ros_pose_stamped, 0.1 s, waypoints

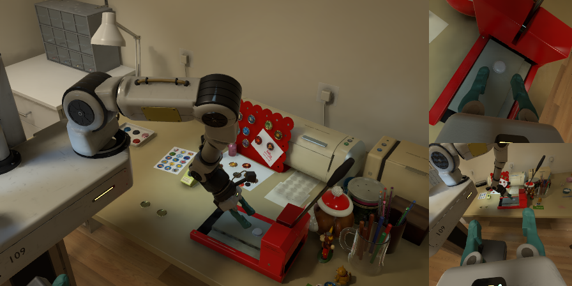R 371 -126 406, -22 95 -23, 97 24 7, 72. L 317 423 88, 62 20 -76, 31 -95 0, 38. Camera 714 -315 875, -48 69 -54, 83 56 0
right_pose: {position: {x: 0.3713, y: -0.1256, z: 0.4065}, orientation: {x: -0.467, y: -0.631, z: -0.404, w: 0.469}}
right_gripper: {position: 0.0720}
left_pose: {position: {x: 0.3167, y: 0.4227, z: 0.0884}, orientation: {x: -0.927, y: -0.148, z: -0.340, w: 0.052}}
left_gripper: {position: 0.0383}

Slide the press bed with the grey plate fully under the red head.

right_pose: {position: {x: 0.3708, y: -0.1259, z: 0.4065}, orientation: {x: -0.467, y: -0.631, z: -0.404, w: 0.469}}
left_pose: {position: {x: 0.2869, y: 0.4234, z: 0.0870}, orientation: {x: -0.945, y: -0.116, z: -0.305, w: 0.041}}
left_gripper: {position: 0.0193}
